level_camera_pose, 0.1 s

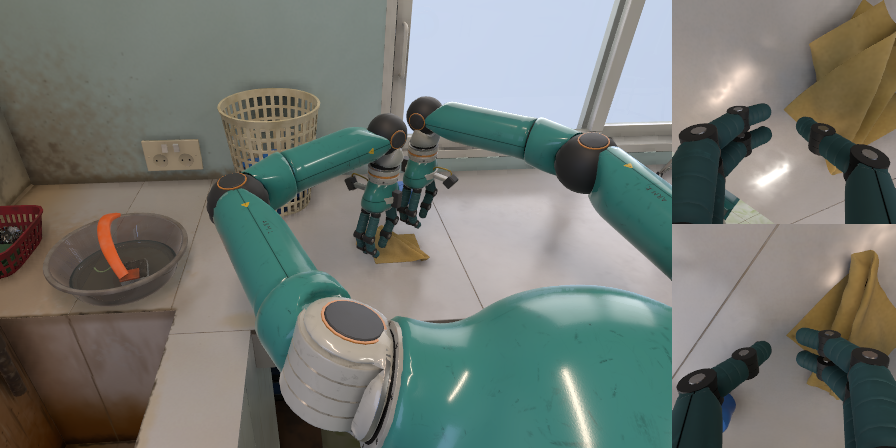R 180 555 871, 4 100 4, -66 6 -75, 21, tips 0 -20 145, 12 19 146, -12 19 146. L 82 559 769, -3 100 -6, 65 6 75, 22, tips 0 20 146, 12 -19 147, -12 -18 147. Camera 1467, 0 55 83, 100 0 0
R545639468504600504434506425021t500500500i500500500m500500500 L521640442497600494565506575022t500500500i500500500m500500500

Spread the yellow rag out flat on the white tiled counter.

R545639468504600504434506425022t500499500 Li500499501
